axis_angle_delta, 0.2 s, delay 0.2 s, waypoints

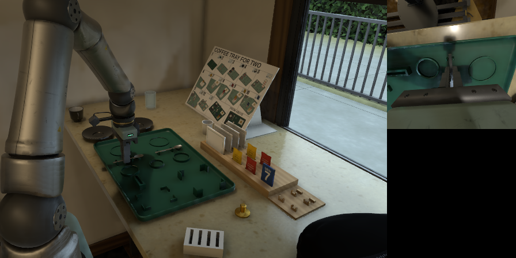R 335 322 22, 0 0 -100, 2 100 0, 6. Base. Camera 36 -559 566, 48 77 -43, 86 -52 3

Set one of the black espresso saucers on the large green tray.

position: 0.0 0.0 0.2; rotation: 0.03 -0.04 1.00 0.5; gripper: 1.9
